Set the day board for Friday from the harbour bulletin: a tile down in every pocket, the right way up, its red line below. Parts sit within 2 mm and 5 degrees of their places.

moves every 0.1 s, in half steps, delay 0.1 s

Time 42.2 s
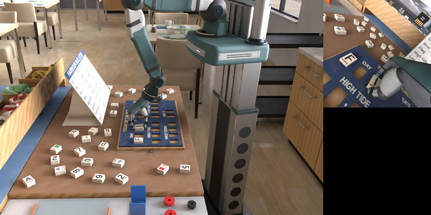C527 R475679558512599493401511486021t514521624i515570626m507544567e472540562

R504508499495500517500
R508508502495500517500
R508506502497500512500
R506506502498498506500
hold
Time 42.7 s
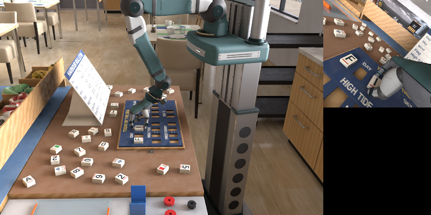C527 R476680558500599489401499486020t514521624i515570626m507544567e472547562

hold
R500504500500500500500
Rt501505500i501495499
Rt500502500i500498500
R500502500t500499500i500501500
R500500500t500496500i500503500
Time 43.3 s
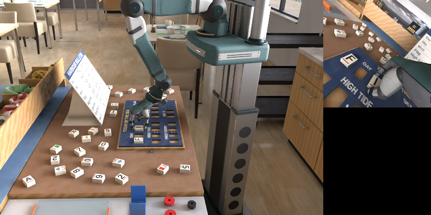C527 R476680558500599490401499486021t514521624i515571626m507544567e472546562

R500496500t500494500i500505500
R500484500t500490500i500510500m500500503
R496468499501498502500t501495500i500507499m500500505
R474452495507490506500m500500506
R446446491514482510500
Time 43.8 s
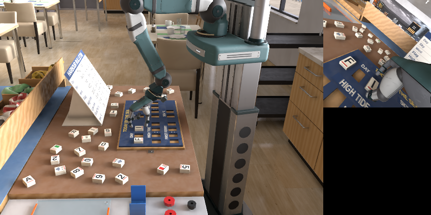C527 R474674558498600491402497483034t515513624i515580625m507543571e472540562

R416454489522472517500i500499500m500500503
R396466487529464521500i500499500
R385478486533460524500
R383488488535460524500
R385496488535462524500
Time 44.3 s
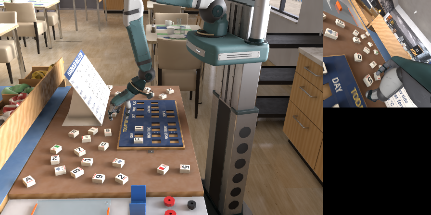C527 R447666555480597514413489451033t515513624i515580625m507543574e474529564

R387502489535462524500
R385510488537464525500
R385518488539464525500
R387528489539466525500
R393538488537470525500
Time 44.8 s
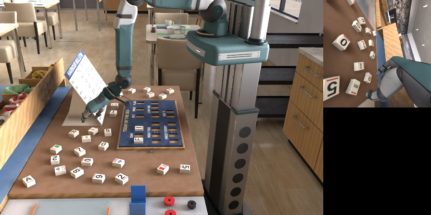C527 R415669553452581533437494423033t515513624i515580625m507543574e472539564

R422544490526478518500
R455544491515486513500
R483528495507494506500
R497510497
hold
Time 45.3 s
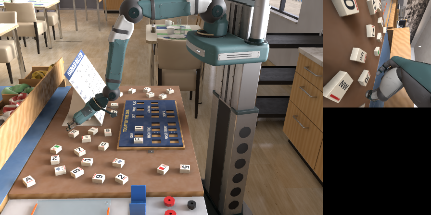C527 R403676552441571538446500416033t515513624i515580625m507543574e471551564

hold
hold
R499518496
R498532491
R498536491499500498500
R499528496
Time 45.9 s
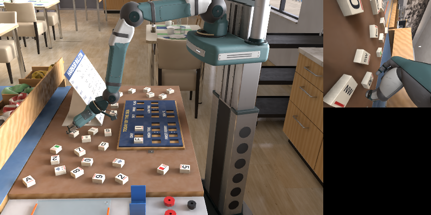C527 R403682551441572537446500416033t515513624i515580625m507543574e471557564

R501514498500500500500
R502504501
hold
hold
R500500500t500506500i500494500
Rt500512500i500488500
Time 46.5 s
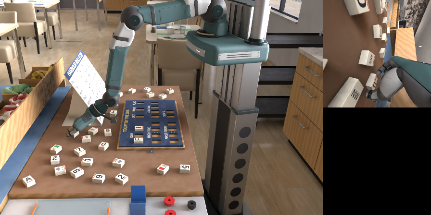C527 R403684551441572537446500416031t515514624i515578625m507543574e471559564

Rt500512500i500488500
Rt500507500i500494500
Rt500501499i501498499m500500499
Rt500501499i501497499m500500497
R498500499499502498500t500505499i501494499
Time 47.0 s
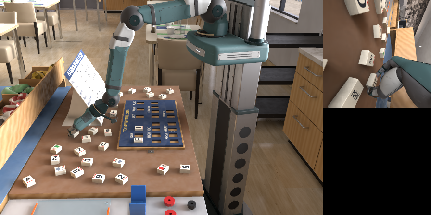C527 R403684551441572537446500416022t515521624i515572625m507543574e471559564

R494496498488512484500m500500497
R490494499476526468500m500500497
R488494499466540459500
R488494499460550457500t501506499m500500497
R488494499457556463500
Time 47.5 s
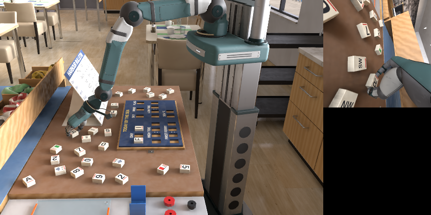C527 R402683550472591530426499433021t515521624i515571625m507543569e471554565

R489496501457560469500
R491498504457562475500
R494498507455564481500
R496500507453566489500
R500500508452566495500
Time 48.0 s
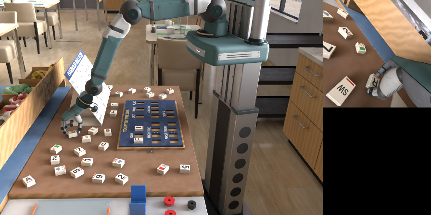C527 R401683550500600497401500484020t515522624i515571625m507543567e470553568

R502502509452564499500
R504504509451562505500
R506506508447558512500
R508506509445554518500
R509506507450546521500
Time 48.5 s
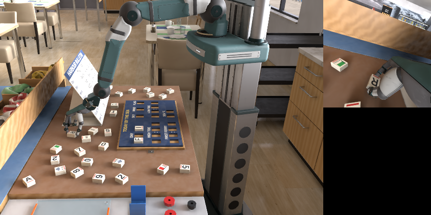C527 R401683550485590459406499534020t515522624i515571625m507543567e470555571

R507504506457534521500
R503490503473520513500
R504470501495504505500
R516450496521484493500
R533440493540466482500
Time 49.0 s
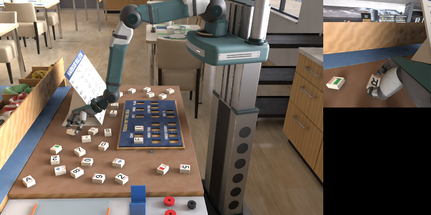C527 R403678551469579447413499549020t515522624i515571625m507543567e470554571

R545446488555450474500
R554460486563436470500
R559470483563426470500
R559476483557422468500
R559484483551420467500
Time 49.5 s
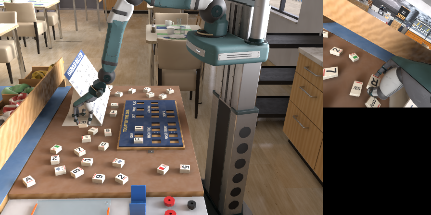C527 R418668549510599488401509496020t515522624i515571625m507543567e472532567

R563490483547416468500
R563492483543412466500
R563492483536410467500
R563494483531410465500
R566498486527410464500
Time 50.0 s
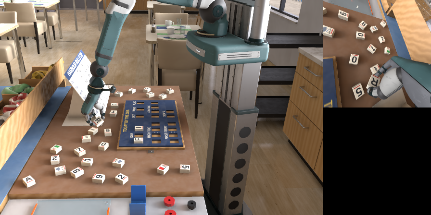C527 R434666548526588539436546439020t515522624i515571625m507543567e476528560

R566502486521408462500
R568504488517408461500
R569504491511408460500
R572504495508408459500
R571506497504410457500
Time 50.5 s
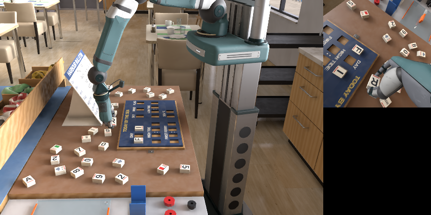C527 R450666546511575565507564424020t515522624i515571625m507543567e478531553

R569508497500412454500
R569510497497412451500
R567514498492414448500
R566520502489418445500
R562526503487424444500
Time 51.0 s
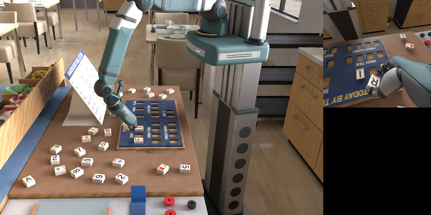C527 R469669545491579560585538464020t515522624i515571625m507543567e481540542

R549534502488442453500
R535536502491460466500
R518526503495480482500
hold
hold
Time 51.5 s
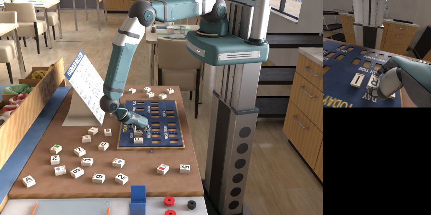C527 R477676545494585552599512492020t515522624i515571625m507543567e483550538

hold
hold
R499506502494494498500i500494499
R500512506489490495500
R500514506492492498500m500501499
R499510502
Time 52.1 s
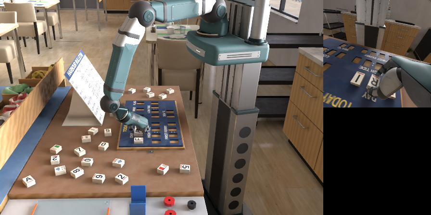C527 R477678546493588548599510496020t515522624i515571625m507543567e482551539

R504506495502500501500
R507504491505500497500
R504510493511500491500
R495514495515502483500
R492512498513502485500
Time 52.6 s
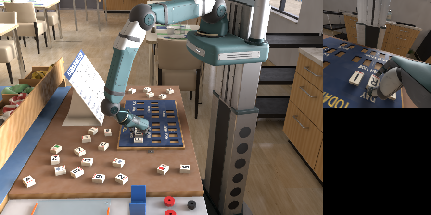C527 R477680544497586552600505496021t516520624i515570625m507544566e483558538

R494510500507502490500
R496508499504500495500
hold
hold
hold
